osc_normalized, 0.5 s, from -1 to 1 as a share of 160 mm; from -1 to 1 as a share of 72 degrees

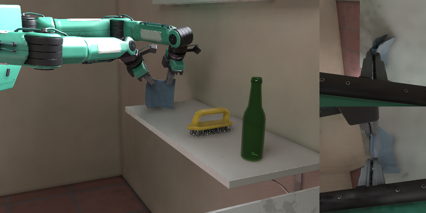R 551 416 997, 23 70 -68, 56 -66 -50, 4. L 611 461 993, -35 36 -87, 53 -68 -50, 4. Camera 1135 -956 1262, -36 90 -24, 93 37 0

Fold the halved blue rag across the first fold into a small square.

[0.110, -0.134, -0.080, 0.025, 0.019, 0.000, 0.90, 0.109, -0.136, -0.078, 0.018, 0.018, 0.000, 0.96]
